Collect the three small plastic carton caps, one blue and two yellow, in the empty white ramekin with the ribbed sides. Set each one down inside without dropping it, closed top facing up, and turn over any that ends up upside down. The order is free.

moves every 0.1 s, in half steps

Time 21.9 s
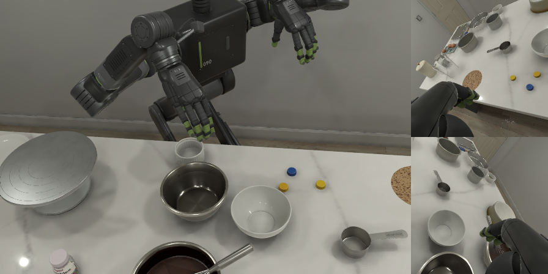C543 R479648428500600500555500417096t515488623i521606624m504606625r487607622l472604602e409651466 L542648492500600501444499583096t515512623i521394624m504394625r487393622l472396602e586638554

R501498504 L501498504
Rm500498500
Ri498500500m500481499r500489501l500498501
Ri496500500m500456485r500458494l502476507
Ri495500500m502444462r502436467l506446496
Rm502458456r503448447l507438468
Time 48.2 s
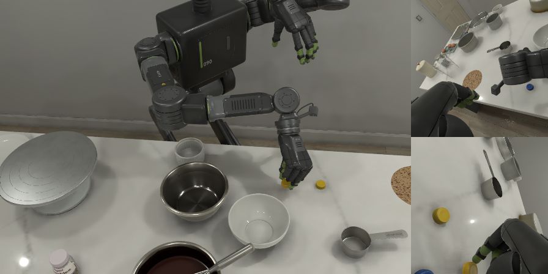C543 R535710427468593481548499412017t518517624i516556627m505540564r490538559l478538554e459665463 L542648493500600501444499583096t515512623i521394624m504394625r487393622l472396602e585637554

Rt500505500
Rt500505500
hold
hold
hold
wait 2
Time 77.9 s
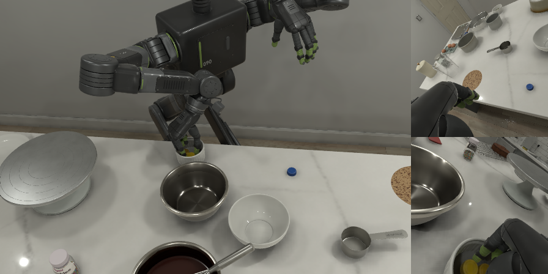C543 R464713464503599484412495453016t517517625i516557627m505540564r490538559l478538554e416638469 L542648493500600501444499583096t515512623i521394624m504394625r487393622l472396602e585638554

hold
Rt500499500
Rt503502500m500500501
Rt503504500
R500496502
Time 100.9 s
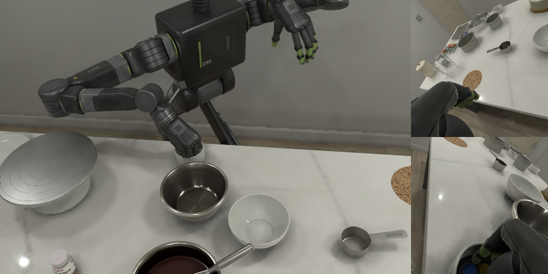C543 R470713465514599508570496429025t520508624i517555626m505540563r490538559l478538554e369671494 L542648493500600501444499583096t515512623i521394624m504394625r487393622l472396602e586638554

Rt499499500
Rt498500500
Rt499503500
Rm500500501
Rt500502500
hold
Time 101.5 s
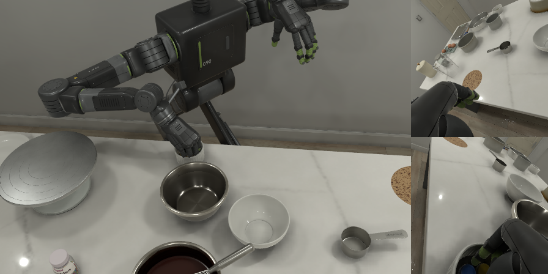C543 R470712465514599508570496429022t518509624i517552626m505540564r490538559l478538554e369672494 L542648493500600501444499583096t515512623i521394624m504394625r487393622l472396602e586638554

hold
R502496502t499501501
R502492502
R502486502
R502484502
R502480502
R503478504
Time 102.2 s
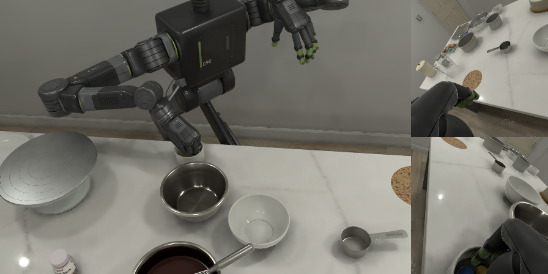C543 R470710465514599508570496429021t518510625i517552626m505540564r490538559l478538554e370671494 L542648493500600501444499583096t515512623i521394624m504394625r487393622l472396602e586638554

R500472502
R500466502
R500460500
R502456502
R504460503
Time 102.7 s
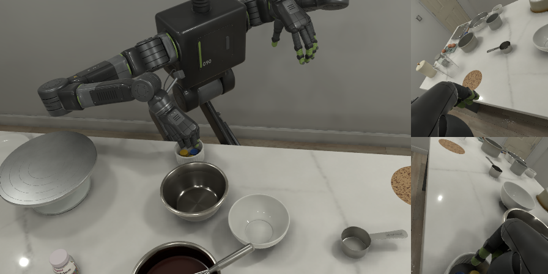C543 R470702465514599508570496429021t518510625i517552626m505540564r490538559l478538554e370670493 L542648493500600501444499583096t515512623i521394624m504394625r487393622l472396602e586638554

R509464505
R517462504
R525454505
R533448504498500502500
R539448505499502504500
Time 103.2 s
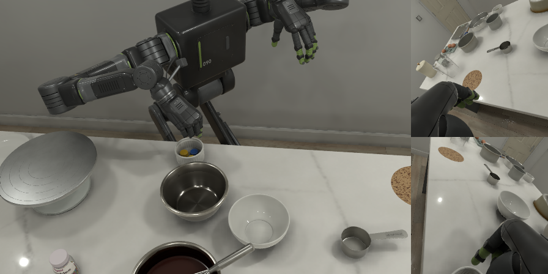C543 R474692465514599508570496429021t518510625i517552626m505540564r490538559l478538554e375664488 L542648493500600501444499583096t515512623i521394624m504394625r487393622l472396602e586638554

R547452504497504508500
R551452505495508511500e559430456
R557456504493508511500
R559458504493510511500
R559466506493508511500
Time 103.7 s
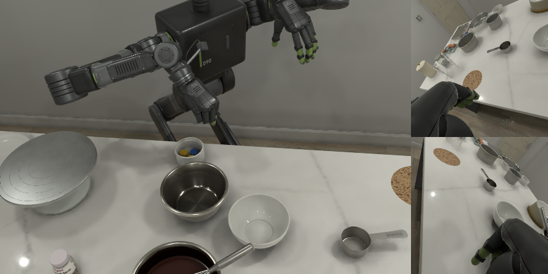C543 R486682466506600504566499425021t518510625i517552626m505540564r490538559l478538554e389649478 L542648493500600501444499583096t515512623i521394624m504394625r487393622l472396602e586637554

R555470507493508511500
R545478506495506509500
R531486506e539466493
R517492504
hold
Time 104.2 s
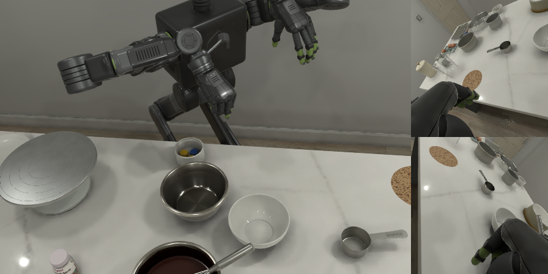C543 R496677466500600501563500422021t518510625i517552626m505540564r490538559l478538554e402639474 L542648493500600501444499583096t515512623i521394624m504394625r487393622l472396602e586637554

hold
hold
hold
Rt500499500i499506502
Rt499494500i499518503m500498512r500498504l501499501
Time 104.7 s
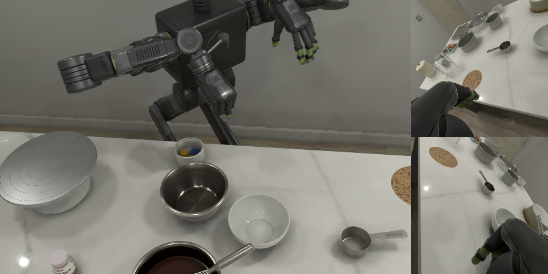C543 R496678466500600501563500422022t518510625i517554626m505540564r490538559l478538554e402639474 L542648492500600501444499583096t515512623i521394624m504394625r487393622l472396602e586637554

Rt499487500i501534502m499510540r500496524l503494512
Rt498481499i501541499m499541557r497525557l500506541
Rt498483498i503531497m498565547r495557559l495540553
Ri504521495m499556522r498566537l489568535
Rm500529504l493555511
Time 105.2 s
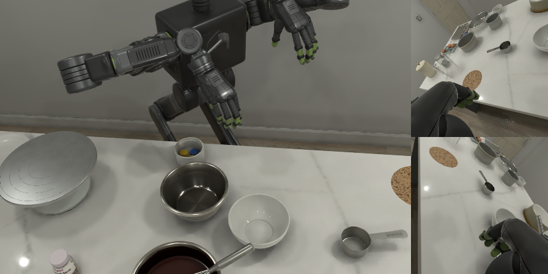C543 R496678466500600501563500422093t515489623i519599626m504595626r486583624l474570609e402639474 L542648493500600501444499583096t515512623i521394624m504394625r487393622l472396602e586637554

Rm500511499r501519498l498529496
Rr500511498l501510496
hold
Rl500505497
hold
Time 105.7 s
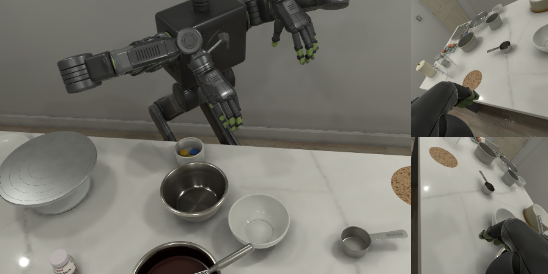C543 R496677466500600501563500422096t515488623i521601626m504606625r487607622l473600604e402639474 L542648493500600501444499583096t515512623i521394624m504394625r487393622l472396602e586637554

hold
hold
hold
hold
hold
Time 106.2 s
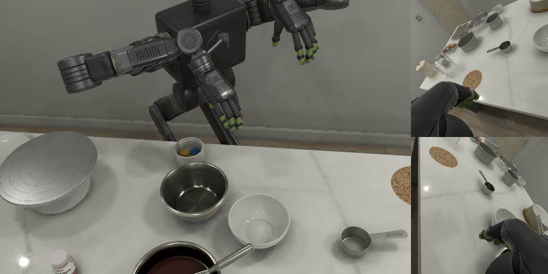C543 R496678466500600501563500422096t515488623i521601626m504606625r487607622l472602603e402639474 L542648492500600501444499583096t515512623i521394624m504394625r487393622l472396602e586637554

hold
hold
hold
hold
hold
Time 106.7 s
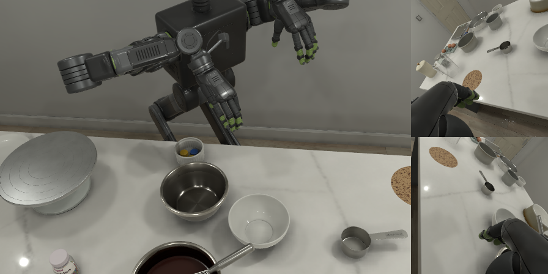C543 R496678466500600501563500422096t515488623i521601626m504606625r487607622l472602603e402639474 L542648492500600501444499583096t515512623i521394624m504394625r487393622l472396602e586637554

done
